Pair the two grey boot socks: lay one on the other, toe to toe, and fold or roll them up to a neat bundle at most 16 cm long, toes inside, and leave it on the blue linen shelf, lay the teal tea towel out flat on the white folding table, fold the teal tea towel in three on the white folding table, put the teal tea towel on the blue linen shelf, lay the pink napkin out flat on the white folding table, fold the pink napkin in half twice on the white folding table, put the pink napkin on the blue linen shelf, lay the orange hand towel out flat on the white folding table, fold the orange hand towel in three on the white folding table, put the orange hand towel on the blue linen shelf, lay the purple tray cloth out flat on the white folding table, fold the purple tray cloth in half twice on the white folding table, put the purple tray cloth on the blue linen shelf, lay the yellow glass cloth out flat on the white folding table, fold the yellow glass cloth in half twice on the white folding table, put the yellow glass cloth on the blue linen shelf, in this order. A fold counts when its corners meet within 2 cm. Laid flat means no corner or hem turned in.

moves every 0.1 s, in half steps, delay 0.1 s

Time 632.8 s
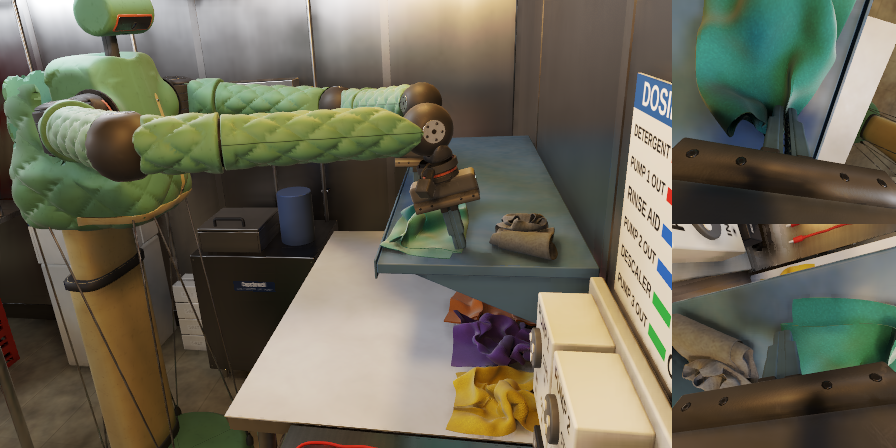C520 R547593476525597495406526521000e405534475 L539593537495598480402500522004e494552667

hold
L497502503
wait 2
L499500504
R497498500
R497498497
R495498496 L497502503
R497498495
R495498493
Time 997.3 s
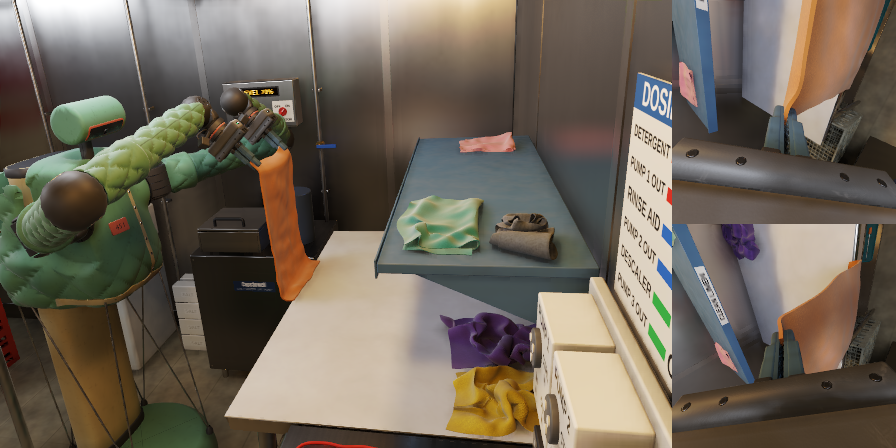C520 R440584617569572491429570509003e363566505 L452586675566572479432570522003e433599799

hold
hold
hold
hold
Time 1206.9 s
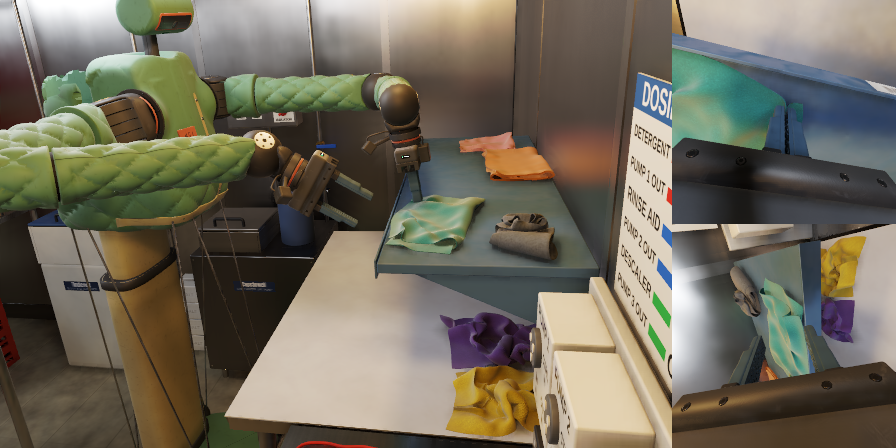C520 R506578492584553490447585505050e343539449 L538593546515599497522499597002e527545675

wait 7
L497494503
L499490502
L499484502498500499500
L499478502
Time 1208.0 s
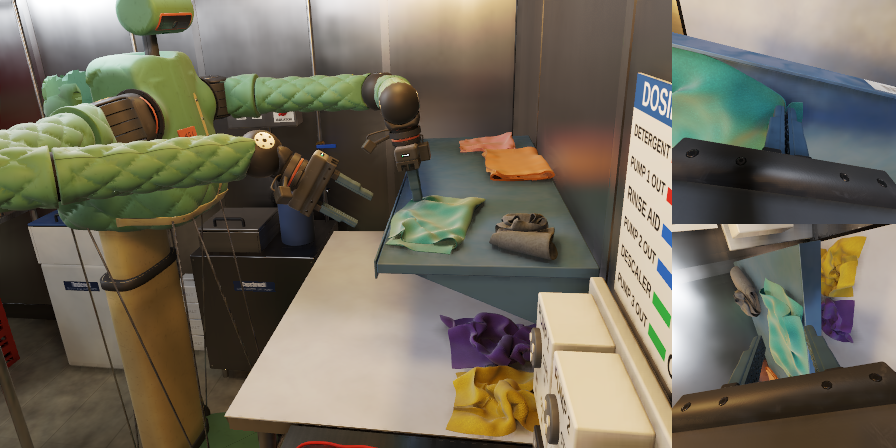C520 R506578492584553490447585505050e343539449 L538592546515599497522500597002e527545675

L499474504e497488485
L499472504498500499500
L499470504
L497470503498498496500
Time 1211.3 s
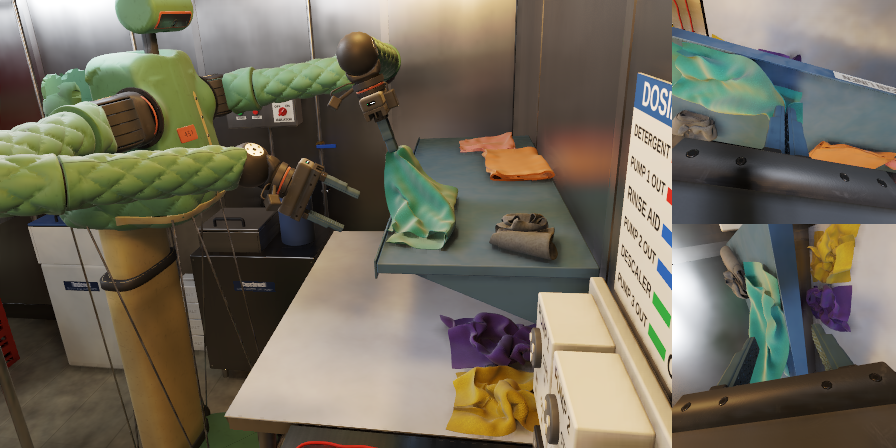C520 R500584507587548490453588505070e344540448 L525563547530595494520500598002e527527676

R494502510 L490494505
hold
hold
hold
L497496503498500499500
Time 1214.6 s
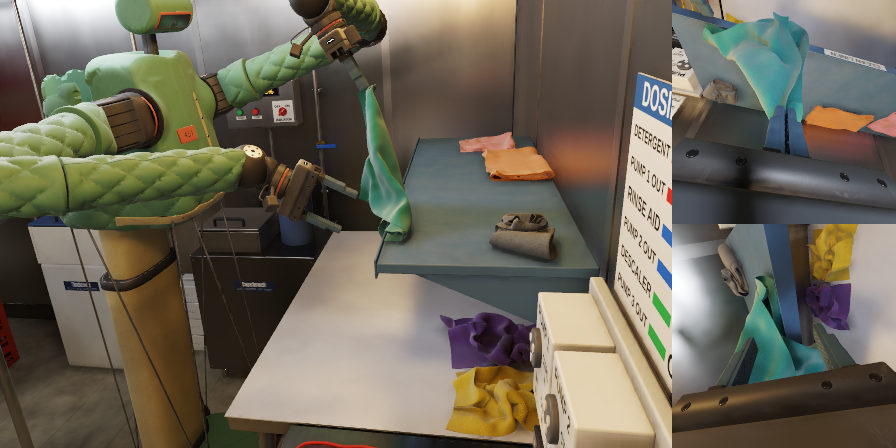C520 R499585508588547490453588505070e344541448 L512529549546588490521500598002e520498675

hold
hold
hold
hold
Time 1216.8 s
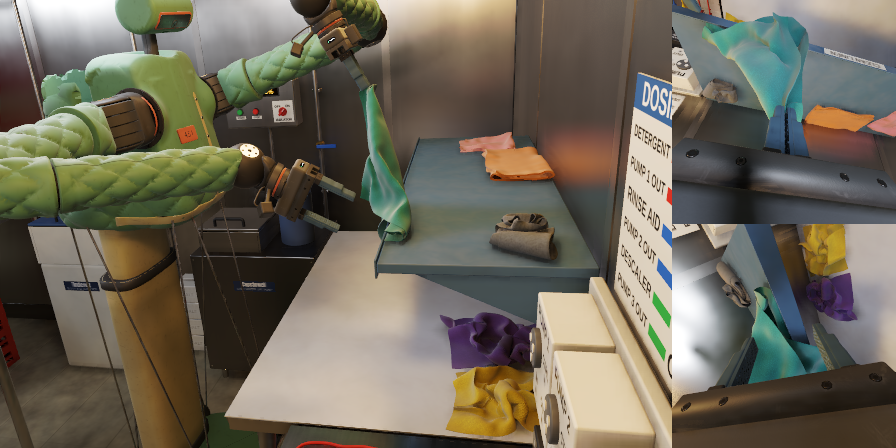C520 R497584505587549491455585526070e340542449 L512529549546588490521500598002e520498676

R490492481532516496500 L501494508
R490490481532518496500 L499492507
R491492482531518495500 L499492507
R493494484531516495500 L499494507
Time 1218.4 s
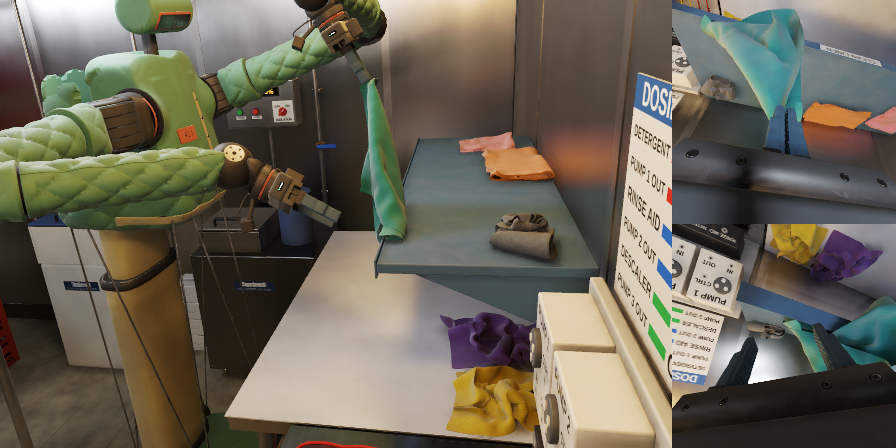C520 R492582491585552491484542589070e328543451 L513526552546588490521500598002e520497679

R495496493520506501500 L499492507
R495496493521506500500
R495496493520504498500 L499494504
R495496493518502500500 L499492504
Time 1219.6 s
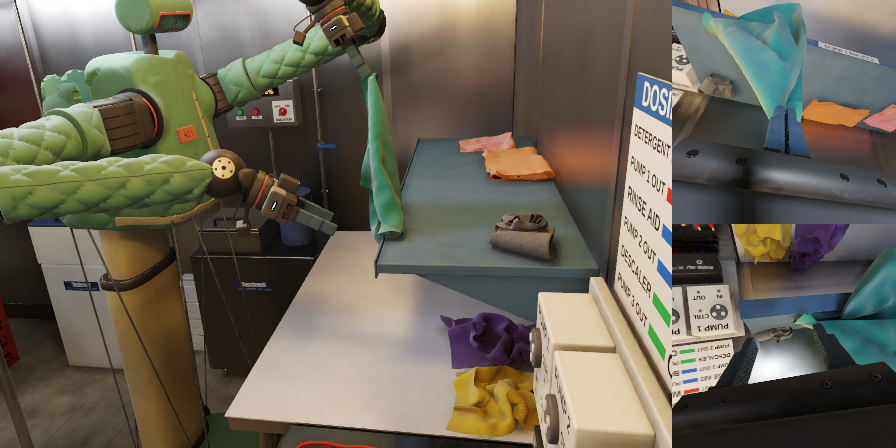C520 R491582486586551506491504599070e321544453 L514524554546588490521500598002e520496680

R500498503504500498500 L499496504
R500496503 L498496506
hold
hold
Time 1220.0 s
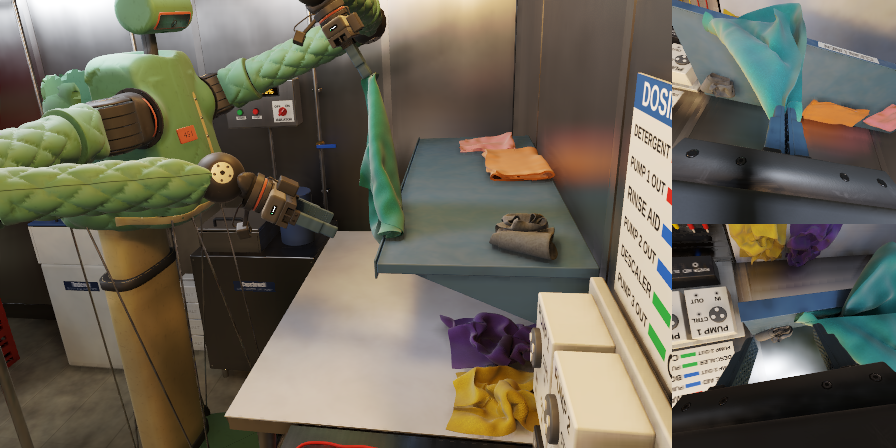C520 R491583486586550508491501600070e321544453 L514523554546588490520500598002e520496680

hold
hold
B495500500
B485500500
B473500500
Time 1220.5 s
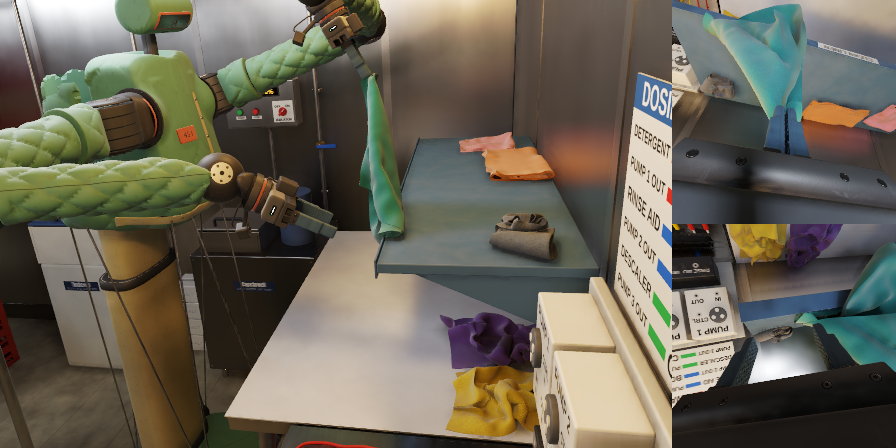C520 R490583486586550508491500600070e320544453 L513524554546588491521500598002e519496680

B462500500
B452499501
L489490509498500499500 B444498502
B437499501
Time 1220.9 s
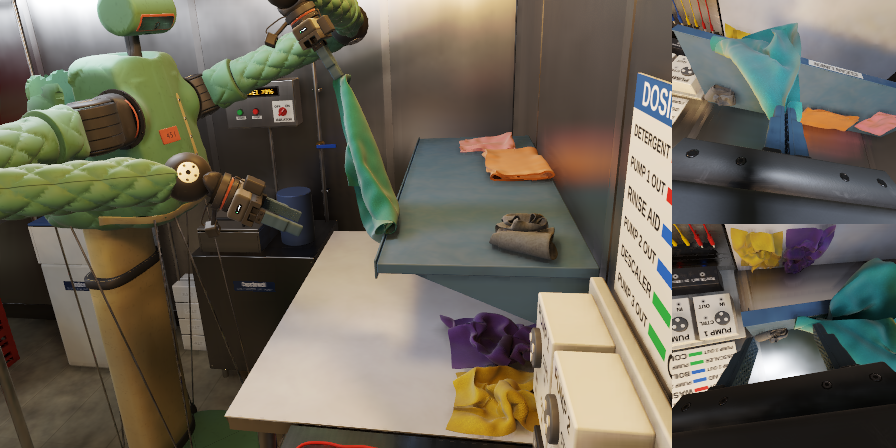C520 R472582492586550508491501600070e303544459 L495523560546588490521500598002e505495685

B435500499
B434500498
B437501499
B441501499
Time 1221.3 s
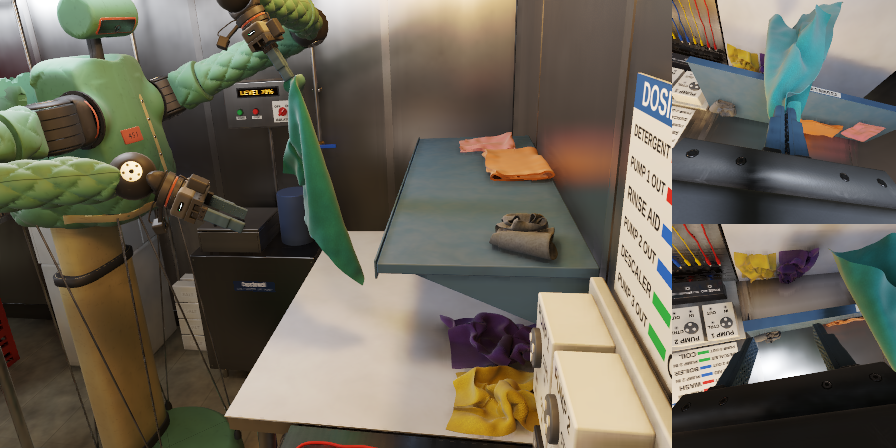C520 R445582500587549508491501600070e278544466 L468523568547588490521500598002e478496693

L507502504 B444501499
B452501499
B462500499
B473500500
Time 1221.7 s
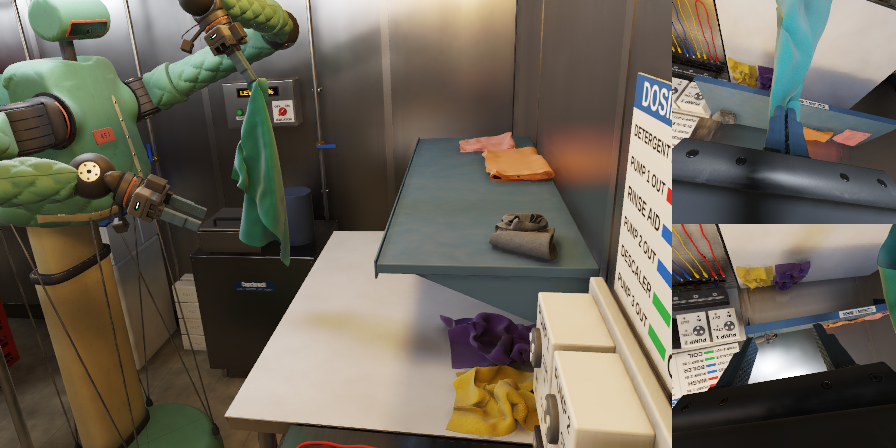C520 R424582507587550508491501600070e257544473 L447523575546588490521500598002e456496700

B484500500
hold
hold
hold
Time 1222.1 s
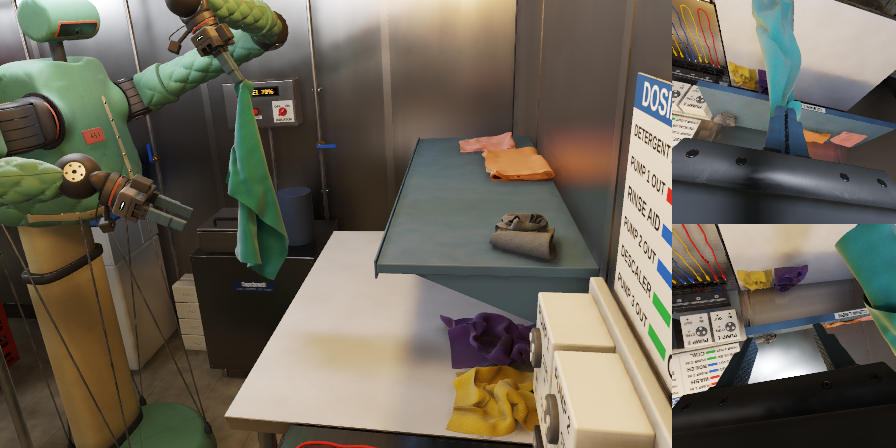C520 R419583508586550508491501600070e250544475 L442524576546588490521500598002e448497702

hold
hold
hold
hold
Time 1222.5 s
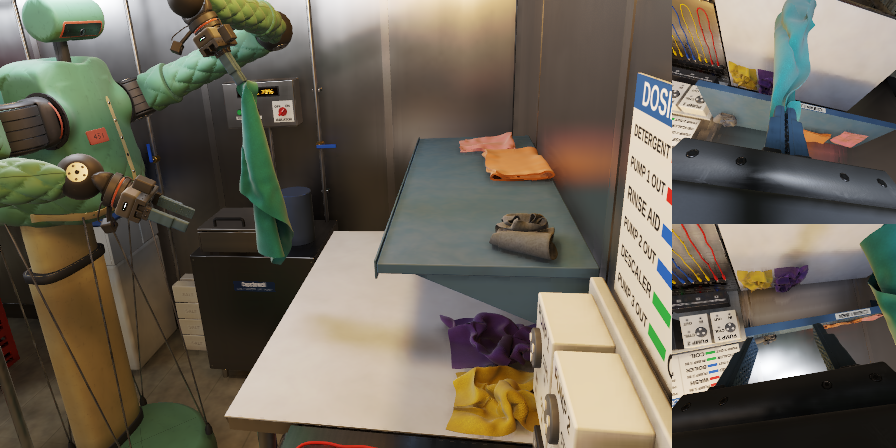C520 R419582508586550508491501600070e248544476 L442523576546588490521500598002e448496703

hold
hold
hold
R499496504 L499498504
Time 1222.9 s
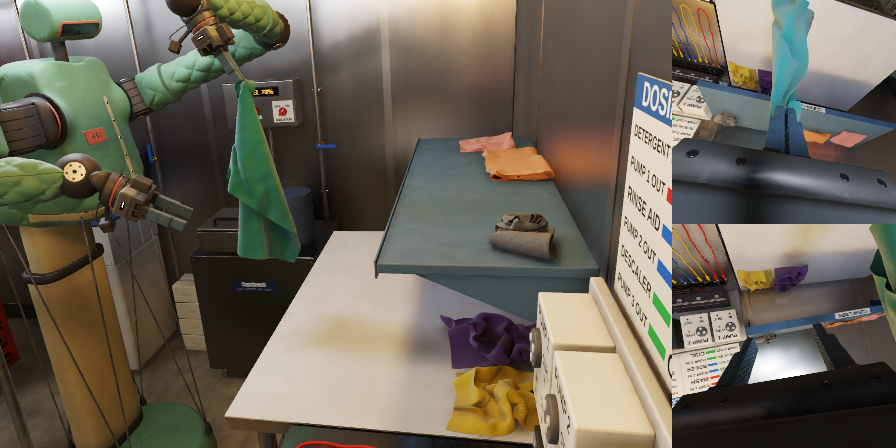C520 R419583508586550508491501600070e248544476 L442523576546588490521500598002e448496702

L495494506
hold
hold
hold
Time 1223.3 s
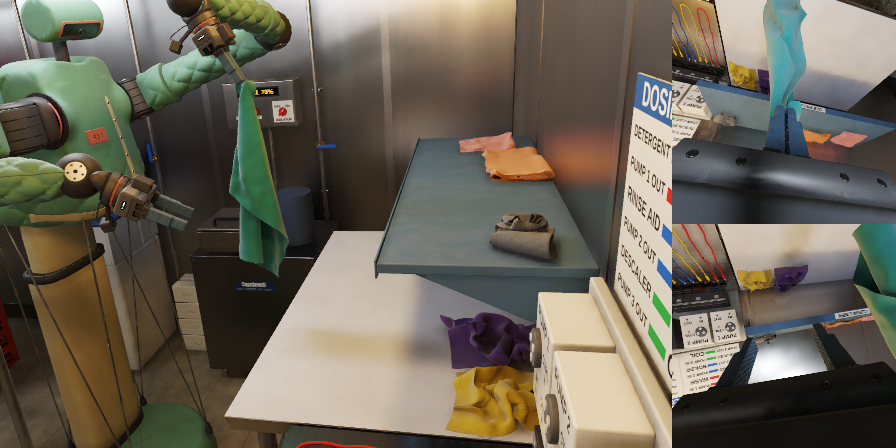C520 R419582508586550508491501600070e248544476 L442523576546588490521500598002e448496703

hold
hold
hold
hold
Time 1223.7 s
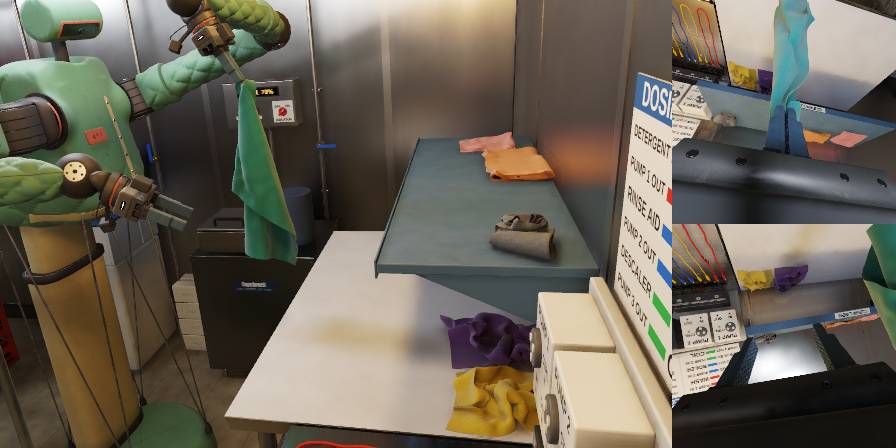C520 R419582508586550508491501600070e248544476 L442523576546588490521500598002e448496702

hold
hold
hold
hold
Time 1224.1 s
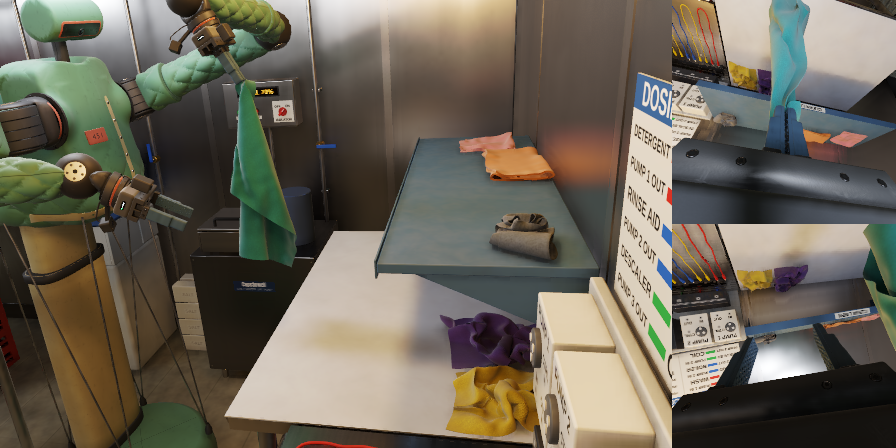C520 R419582508586550508491501600070e248544476 L442523576546588490521500598002e448496703

hold
hold
hold
hold
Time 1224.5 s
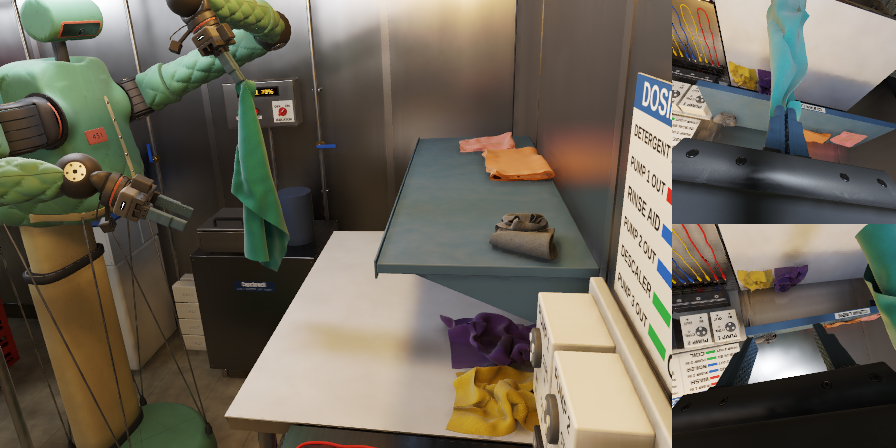C520 R419582508586550508491501600070e248544476 L442523576546588490521500598002e448496703

hold
hold
hold
hold
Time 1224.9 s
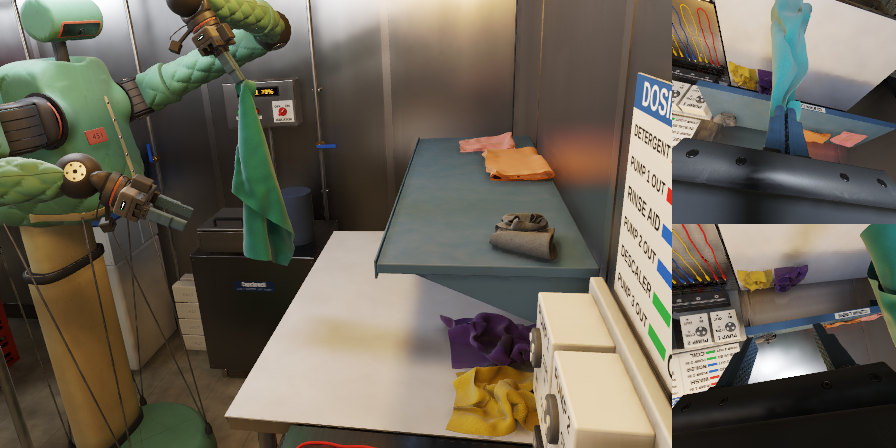C520 R419582508586550508491501600070e248544476 L442523576546588490521500598002e448496703

hold
hold
hold
hold
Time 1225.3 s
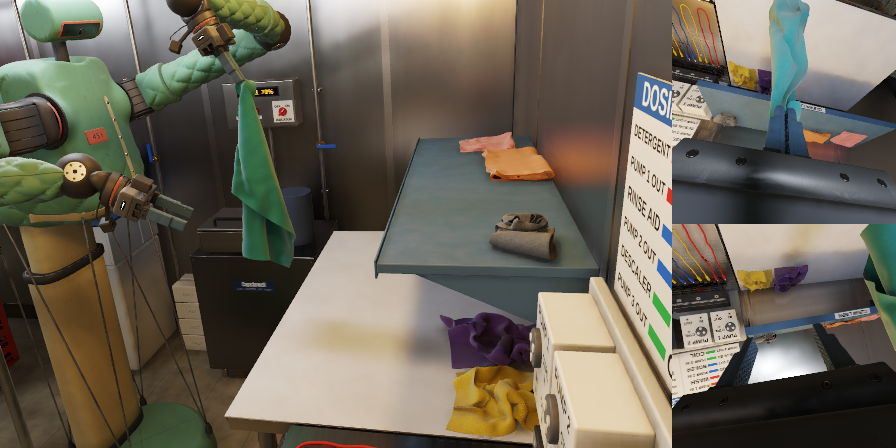C520 R419582508586550508491501600070e248544476 L442523576546588490521500598002e448496703

hold
hold
hold
hold
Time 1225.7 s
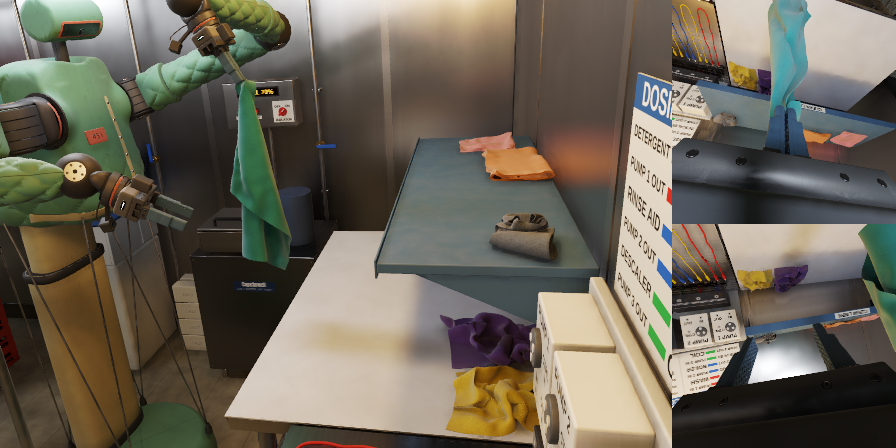C520 R419582508586550508491501600070e248544476 L442523576546588490521500598002e448496703

hold
R500498506 L499496504
R501496508 L502496504499498502500
R500496513 L505498504499494502500
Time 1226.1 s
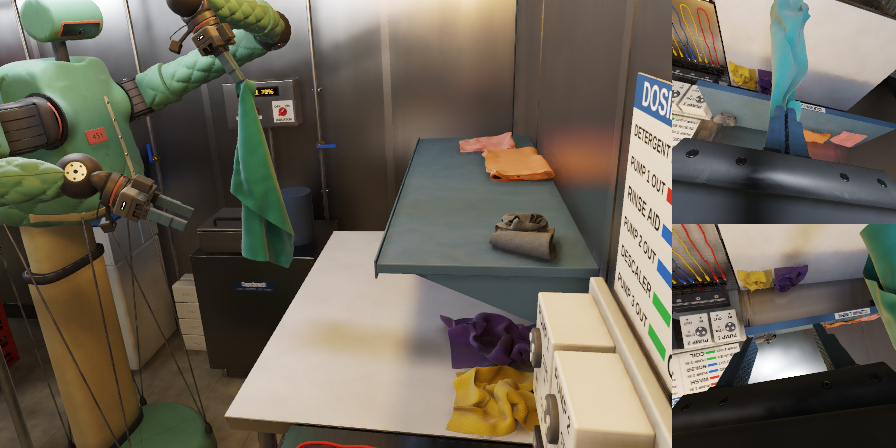C520 R419582508586550508491501600070e248544476 L442523576546588490521500598002e448496703

R500494518 L506498505496492502500
R503492524 L509496502496492502500
R505492525 L513496503496490502500
R505492528500498500500 L516496503495488503500
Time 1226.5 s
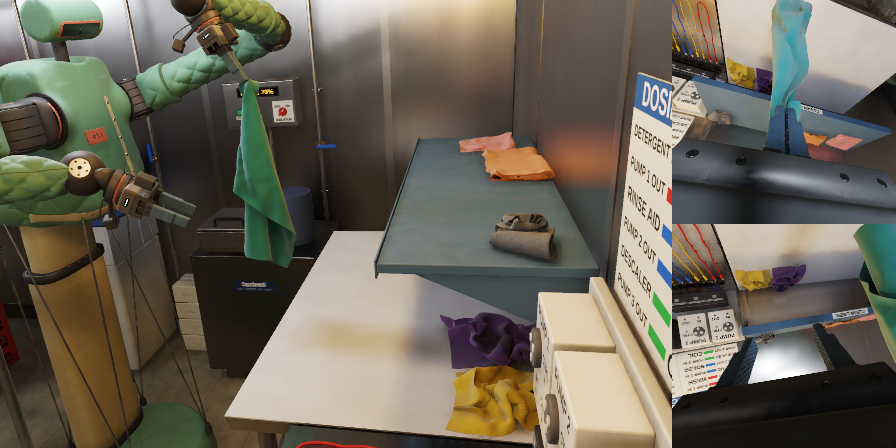C520 R420582512586550508491501600070e250544475 L444523576545589491515503599002e448497703

R505492531 L519498503493486505500
R506492534 L519498503493484505500
R506492536 L519496503492484503500
R507492538500498500500 L520496504492482503500
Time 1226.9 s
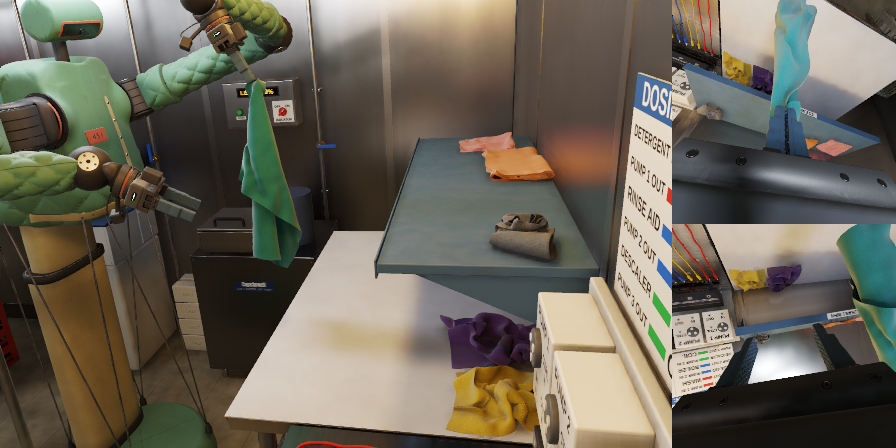C520 R421581518586550508490501600070e253544474 L449523576543590492504507600002e449498703

R507492541 L525496505492482503500
R508490543 L526496504490480505500
R508490546500498500500 L526498504489480504500
R508492546 L526498504490480502500
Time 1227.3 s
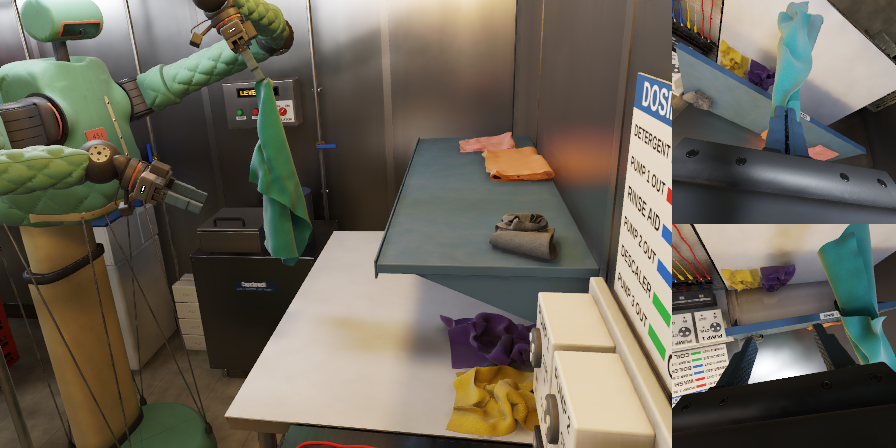C520 R423579526586550509489500599070e259543473 L454523576541591492490514598002e450500703

R511492546 L529498503489480501500
R512490544500498500500 L529498503487480502500
R512488542 L529498503487478502500e501510490
R509486542e542494494 L529498503489478501500
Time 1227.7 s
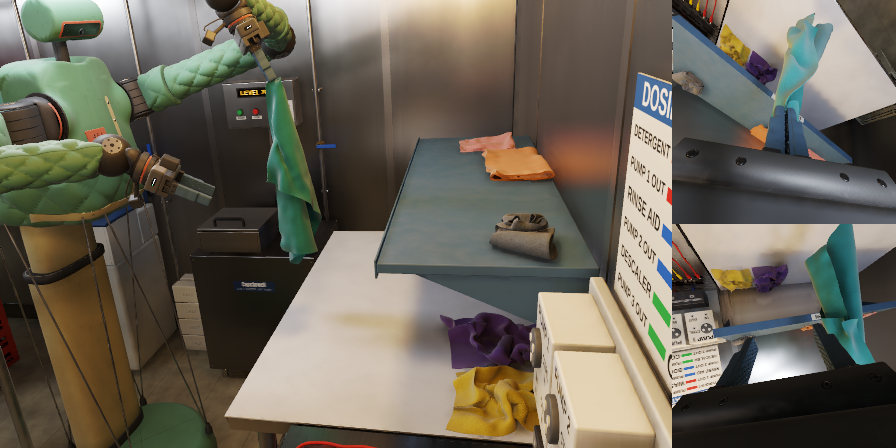C520 R426578535586550510488500599070e266543472 L461524576541591490474522594002e451503704

R507486541 L526496504490480499500
R506488542500498500500 L523496504490480499500
R505494541 L520500504489480501500
R506492539500498500500 L520498504490480499500
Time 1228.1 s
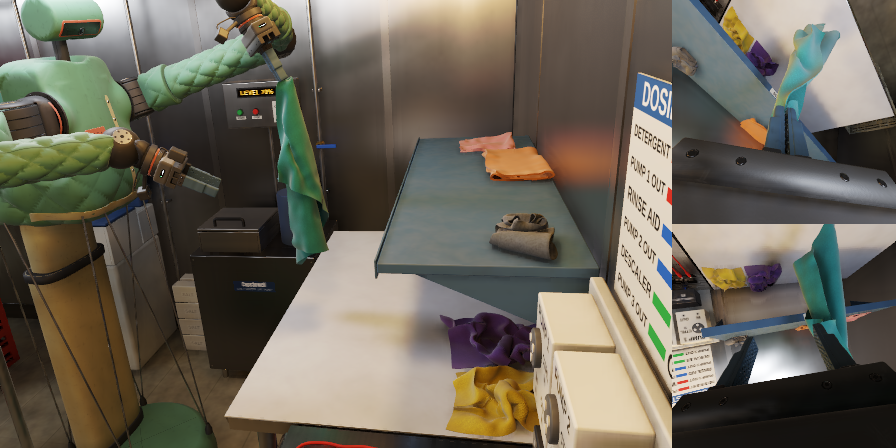C520 R428576543586550511487500599070e273542471 L467524575542590490460528587002e451503705

R507492541 L522496505490482499500
R506490536e540494500 L521496503491484498500
R506490534 L519496503491484498500
R507490529500498500500 L516496503491486498500
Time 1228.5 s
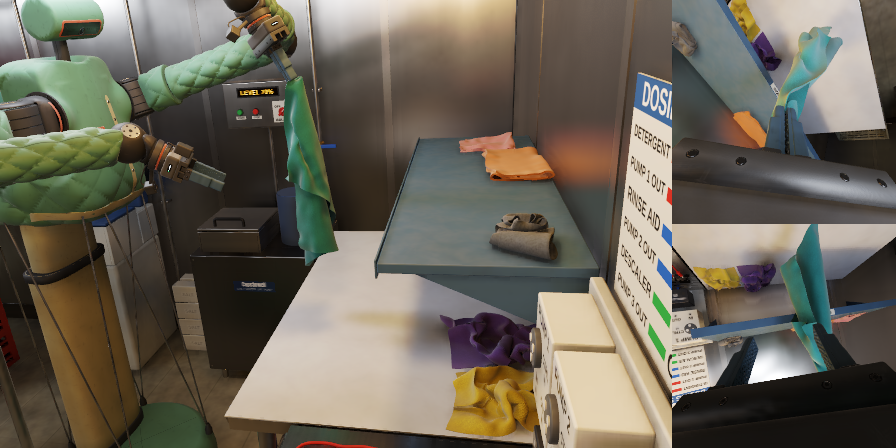C520 R430575551586550512486500599070e280541471 L472524575544589490449534579002e451504705

R505494525 L515496505493488499500
R503494521 L510496503496490499500
R503494518 L506496502497492497500
R501494514 L503496503497494497500
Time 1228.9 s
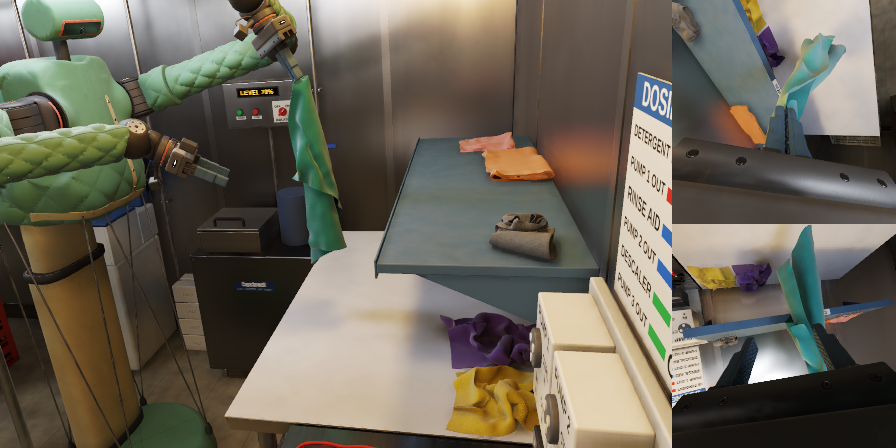C520 R431574555586550513485500599070e285541470 L475524575546588490443538573002e451505705

R499494510 L502496504
R499496507 L499496504497498500500
hold
R498496506 L499496504
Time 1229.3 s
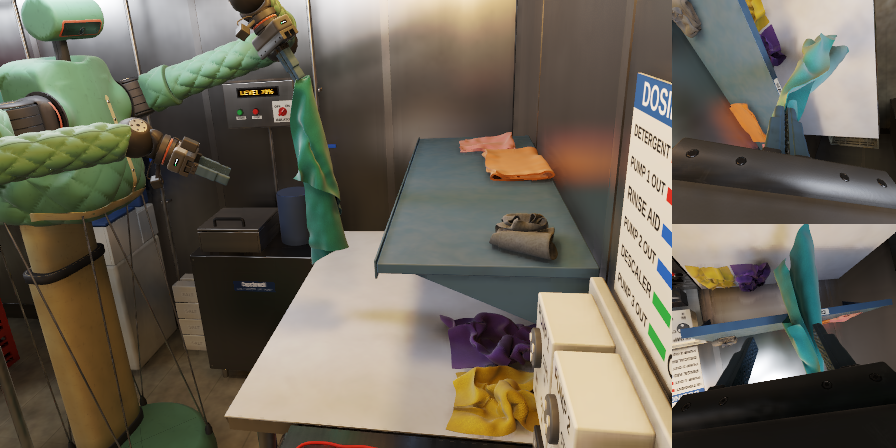C520 R431574556586550513486500599070e287541470 L476524575546588489442539571002e452505705

hold
hold
hold
hold
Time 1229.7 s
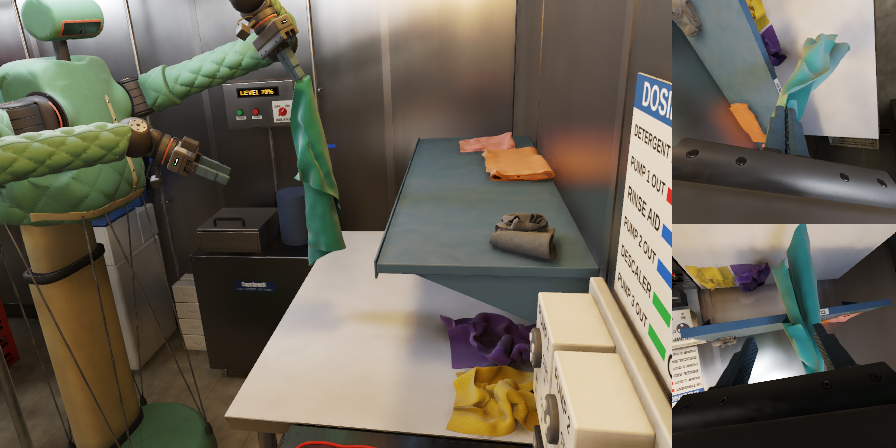C520 R431574556586550513485500599070e287541470 L476524575546588489442539571002e452505705

hold
hold
hold
hold
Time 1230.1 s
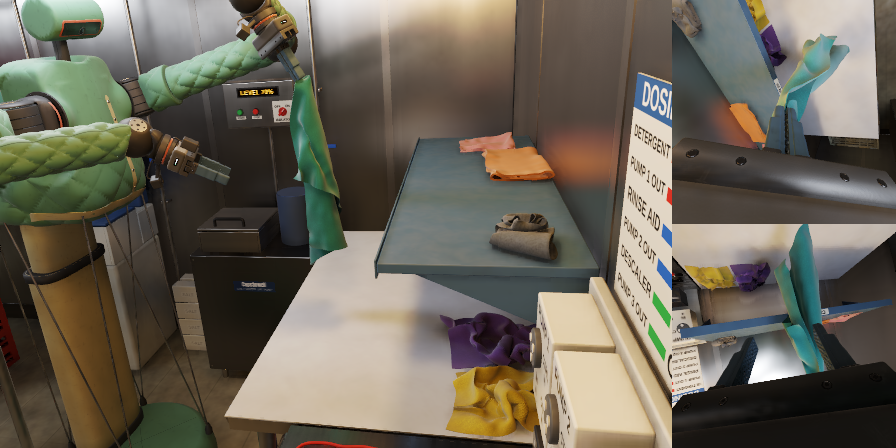C520 R431574556586550513485500599070e287541470 L476524575546588489442539571002e452505705

hold
hold
hold
hold
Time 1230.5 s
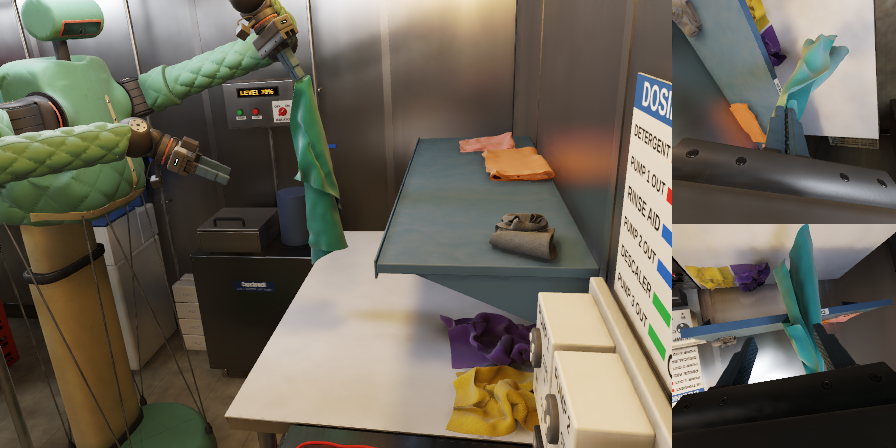C520 R431574556586550513485500599070e287541470 L476524575546588489442539571002e452505705

hold
hold
hold
hold
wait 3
